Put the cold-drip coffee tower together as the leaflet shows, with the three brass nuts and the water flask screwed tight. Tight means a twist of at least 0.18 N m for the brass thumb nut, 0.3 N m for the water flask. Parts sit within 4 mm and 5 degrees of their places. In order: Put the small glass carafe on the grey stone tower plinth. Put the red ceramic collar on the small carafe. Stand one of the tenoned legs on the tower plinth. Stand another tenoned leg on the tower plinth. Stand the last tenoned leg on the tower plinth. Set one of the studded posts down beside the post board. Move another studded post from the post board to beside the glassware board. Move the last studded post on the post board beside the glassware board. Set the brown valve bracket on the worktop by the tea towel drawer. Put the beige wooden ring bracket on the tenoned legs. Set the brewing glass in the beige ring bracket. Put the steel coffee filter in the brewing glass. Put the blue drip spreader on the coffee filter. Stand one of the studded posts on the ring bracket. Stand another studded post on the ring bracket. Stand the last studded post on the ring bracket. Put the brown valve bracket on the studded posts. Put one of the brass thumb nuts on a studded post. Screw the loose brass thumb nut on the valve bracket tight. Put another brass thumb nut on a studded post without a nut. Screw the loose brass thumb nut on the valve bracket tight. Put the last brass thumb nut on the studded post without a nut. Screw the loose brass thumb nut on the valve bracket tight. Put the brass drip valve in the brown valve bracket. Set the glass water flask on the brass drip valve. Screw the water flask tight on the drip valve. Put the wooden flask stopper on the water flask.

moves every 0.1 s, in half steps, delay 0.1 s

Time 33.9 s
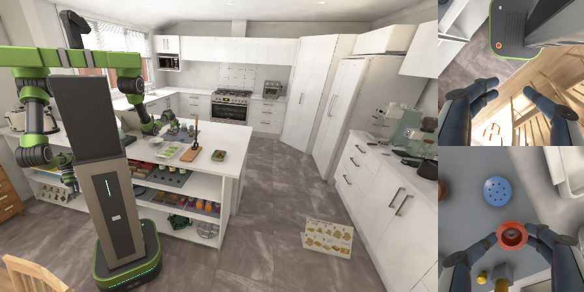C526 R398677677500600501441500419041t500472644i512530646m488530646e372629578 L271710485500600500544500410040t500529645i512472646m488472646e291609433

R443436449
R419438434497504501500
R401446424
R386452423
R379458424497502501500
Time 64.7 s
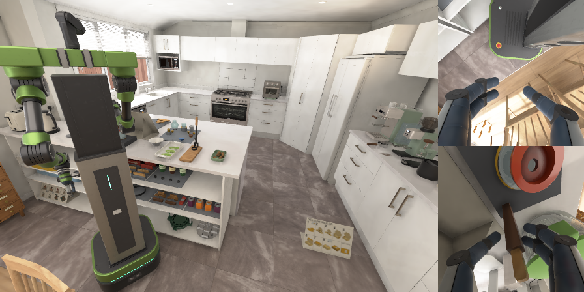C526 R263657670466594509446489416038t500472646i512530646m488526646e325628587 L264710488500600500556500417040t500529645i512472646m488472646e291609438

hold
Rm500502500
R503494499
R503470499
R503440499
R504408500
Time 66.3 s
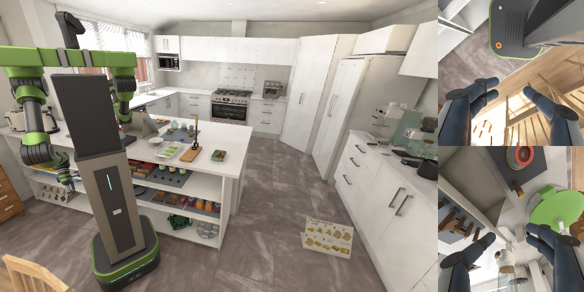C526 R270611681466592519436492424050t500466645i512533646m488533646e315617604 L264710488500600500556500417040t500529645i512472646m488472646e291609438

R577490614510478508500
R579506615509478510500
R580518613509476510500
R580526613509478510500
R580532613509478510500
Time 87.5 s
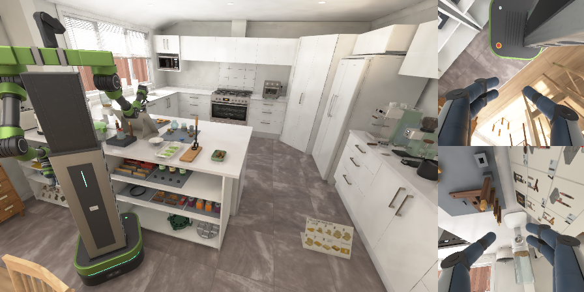C526 R296622734443580519465497406049t500466646i512533646m488533646e320611626 L225710505500600500544500410040t500529645i512472646m488472646e245609452

R507556576
R505546547504498500500
R504534527504498500500
R503520514
R502510507
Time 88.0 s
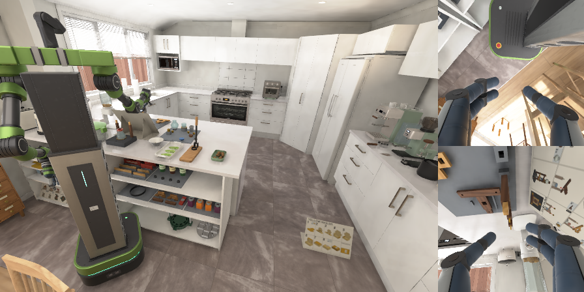C526 R298631748443580519467499406049t500466646i512533646m488533646e321602635 L225710505500600500544500410040t500529645i512472646m488472646e245609452

hold
R499502502
hold
hold
hold
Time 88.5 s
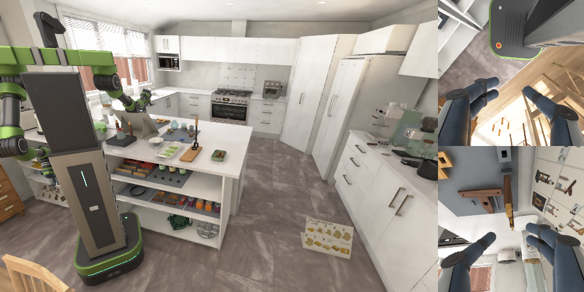C526 R298632749443580520467500406049t500466646i512533646m488533646e321601636 L225710505500600499544500410040t500529645i512472646m488472646e245609452

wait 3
R498496493
hold
hold
R500496496
hold
hold
R497518501
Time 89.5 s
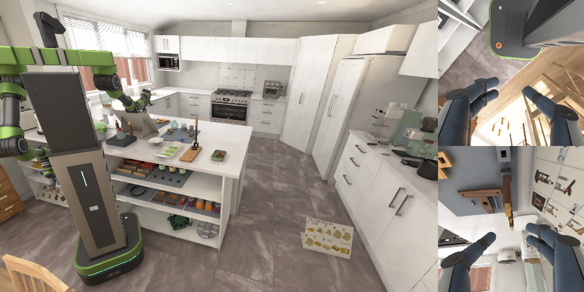C526 R298632748443580520467500406049t500466646i512533646m488533646e321602635 L225710505500600500544500410040t500529645i512472646m488472646e245609452

R496540505
R496560505
R497568501
R498572499
R499572497
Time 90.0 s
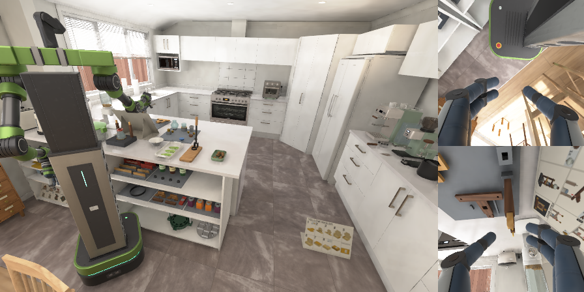C526 R297641749443580520467500405049t500466646i512533646m488533646e321602636 L225710505500600500544500410040t500529645i512472646m488472646e245609452

R501570496
R501564496
R501556496
R501546496
hold
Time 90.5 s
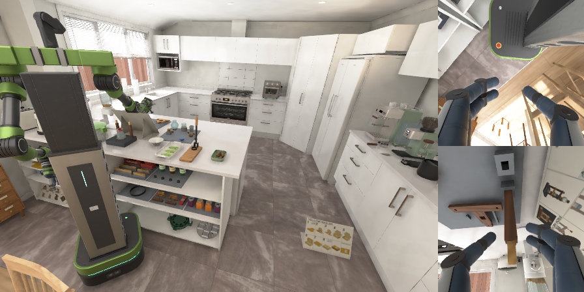C526 R297654749443580520467500406049t500466646i512533646m488533646e321602636 L225710505500600500544500410040t500529645i512472646m488472646e245609452

R499514497
hold
Rt500505500i500496500m500496500
Ri500495500m500495500
Rt500506500i500495500m500495500
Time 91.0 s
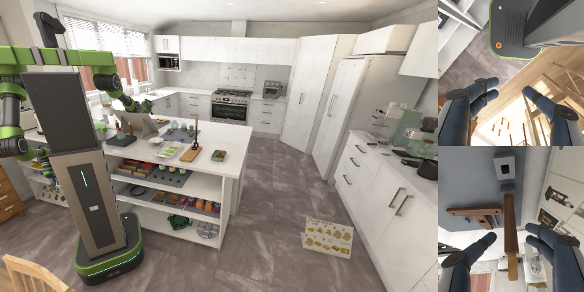C526 R297657749443580520467500406045t500468646i512531646m488531646e321601636 L225710505500600500544500410040t500529645i512472646m488472646e245609452

Rt500506500i500495500m500495500
Rt500506500i500495500m500495500
Rt500506500i500495500m500495500
Rt500506500i500495500m500495500
Rt500506500i500495500m500495500
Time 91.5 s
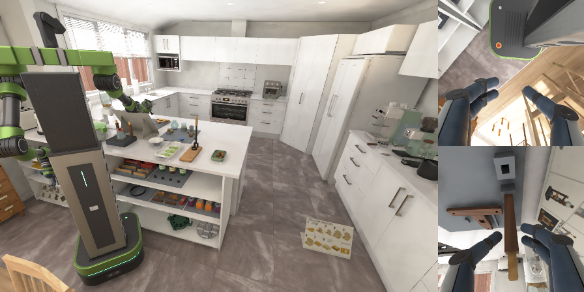C526 R297657749443580520467500406029t500477646i512523646m488523646e321601636 L225710505500600500544500410040t500529645i512472646m488472646e245609452

Rt500506500i500495500m500495500
Rt500506500i500495500m500495500
Rt500506500i500495500m500495500
Rt500502499i500499500m500499500
Rt500506497i500496498m500496498
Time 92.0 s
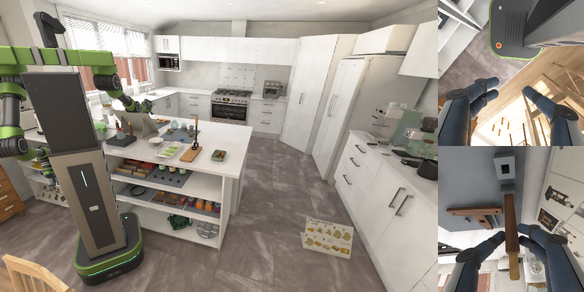C526 R297657749443580520467500406017t500484647i512518647m488518647e321601636 L225710505500600500544500410040t500529645i512472646m488472646e245609452

Rt500511495i500492497m500492497
Rt500515494i500489496m500489496
Rt500514494
hold
Ri500489496m500489496
R501494498
R499484497
R499470497
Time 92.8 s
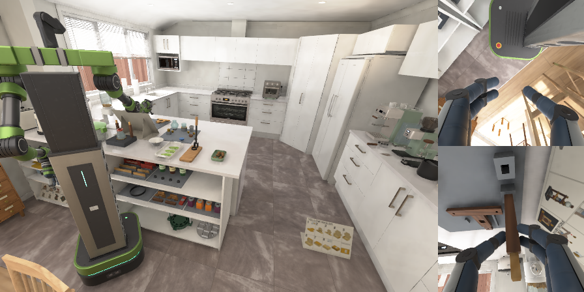C526 R297657749443580520467500406015t500486645i512518646m488518646e321601636 L225710505500600500544500410040t500529645i512472646m488472646e245609452

R499454497
R500444496
R499444497
R501452498
R501468498
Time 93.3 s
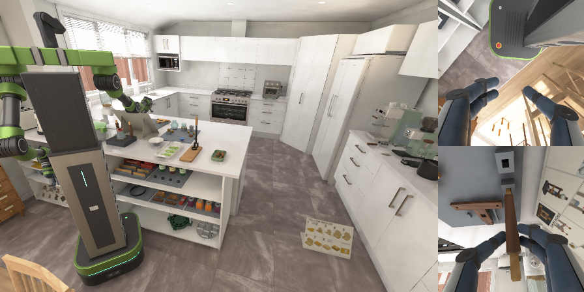C526 R297650749443580520467500406015t500486645i512518646m488518646e321602635 L225710505500600500544500410040t500529645i512472646m488472646e245609452

hold
hold
R499494497
hold
hold
